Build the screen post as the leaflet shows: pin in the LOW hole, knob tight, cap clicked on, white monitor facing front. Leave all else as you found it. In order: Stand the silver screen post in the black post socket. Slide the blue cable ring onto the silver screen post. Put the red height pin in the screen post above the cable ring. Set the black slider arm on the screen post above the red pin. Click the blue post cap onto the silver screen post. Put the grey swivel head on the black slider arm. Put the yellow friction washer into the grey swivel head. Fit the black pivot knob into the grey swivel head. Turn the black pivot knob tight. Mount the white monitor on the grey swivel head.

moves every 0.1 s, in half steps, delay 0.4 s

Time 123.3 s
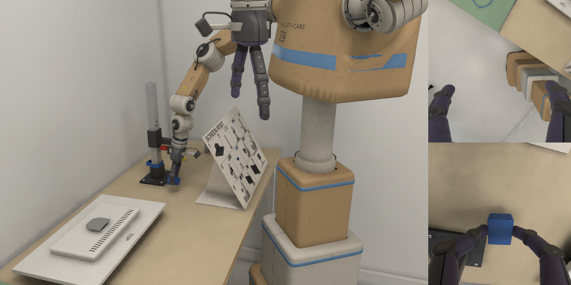C520 R456656566482598502485499401029t500478645i500523646e494541584 L513536404502600502473499596126t500575646i500426647e567445396

R490426495500486500500e475446515
R490420503500482500500
R491420507501480498500
R491418507499480498500
R494422508500480500500
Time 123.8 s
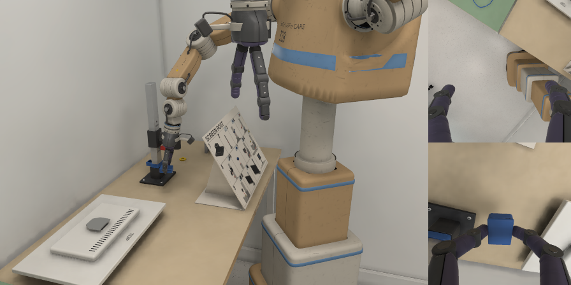C520 R451637558482598500493499400029t500478645i500523646e488530587 L513536404502600502473499596126t500575646i500426647e567445396

R494420508500480500500
R494424508499480498500
R494422508501478498500
R492426509502476499500
R490432509500476500500e501452512
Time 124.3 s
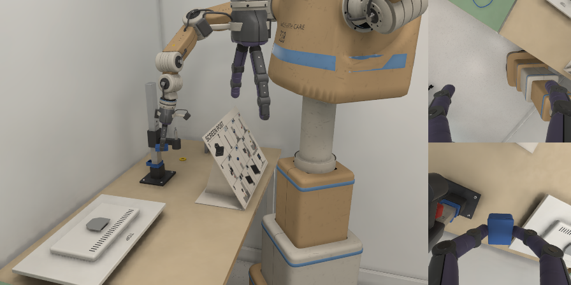C520 R448615559482598497512499401029t500478645i500523646e484513596 L513536404502600502473499596126t500575646i500426647e567445396

R491438513499474498500e504456513
R490442515499470498500
R486446517500470500500
R484444517500468500500
R485444519502466499500
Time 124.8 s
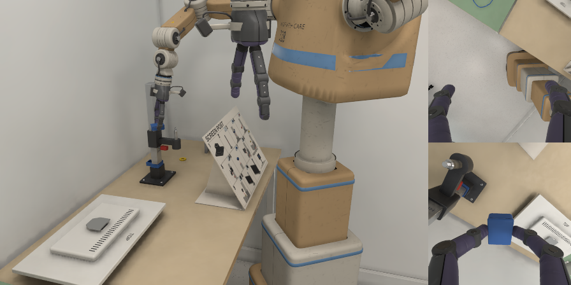C520 R446596562483598493533499406029t500478645i500523646e485500603 L513536404502600502473499596126t500575646i500426647e567445396

R485444519502466499500
R486444517500468500500
R486442517500468500500
R488448516500468500500
R486450517500468500500
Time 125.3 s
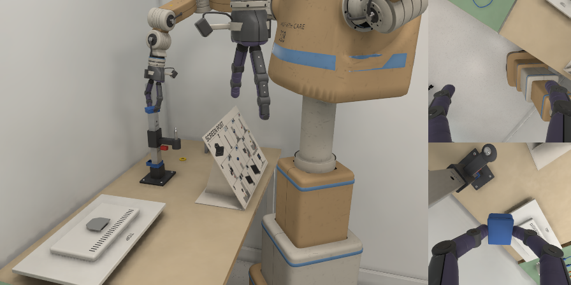C520 R441581567487598489560499420029t500478645i500523646e488491608 L513536404502600502473499596126t500575646i500426647e567445396

R485448521500468500500
R487446520500468500500
R488450522502468501500
R490456524502472501500
R495470533500478500500
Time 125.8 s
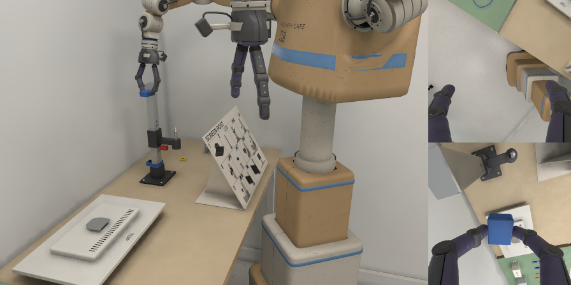C520 R437567572491598485582499442029t500478645i500523646e490483609 L513536404502600502473499596126t500575646i500426647e567445396

R501482541500484500500
R507494554500490500500
R513506561502496499500
R513510559502498499500
R509510547
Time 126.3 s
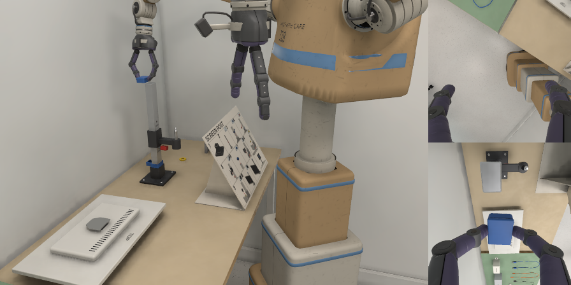C520 R433557578494598483593499463029t500478645i500523646e490477606 L513536404502600502473499596126t500575646i500426647e567445396

R507506533
R507502517
R506498507
hold
hold
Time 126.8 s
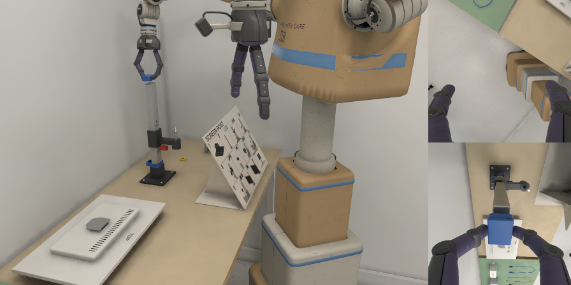C520 R435558593496598483595499468029t500478645i500523646e493478612 L513536405502600502473499596126t500575646i500426647e567445396

hold
hold
hold
R505498496
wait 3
R503498497
R505500496
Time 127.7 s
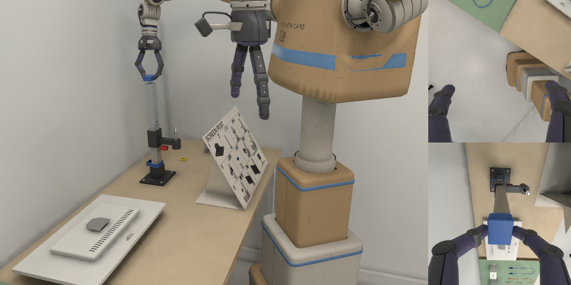C520 R436559595496599483595499468029t500478645i500523646e494479614 L513536404502600502473499596126t500575646i500426647e567445396

R505502496
R505504496
R505504496
R504506499
R504506499e493516496
R506506498e496518501
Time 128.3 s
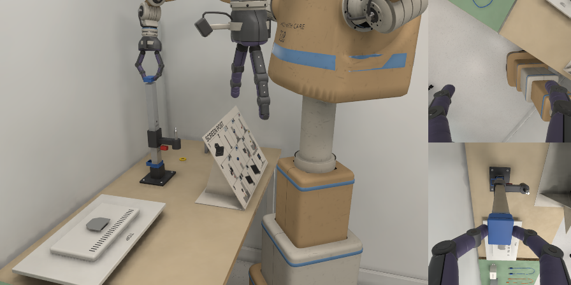C520 R436560595496599483595499468029t500478645i500523646e494479614 L513536404502600502473499596126t500575646i500426647e567445396

R504504501
R504502501
hold
hold
hold
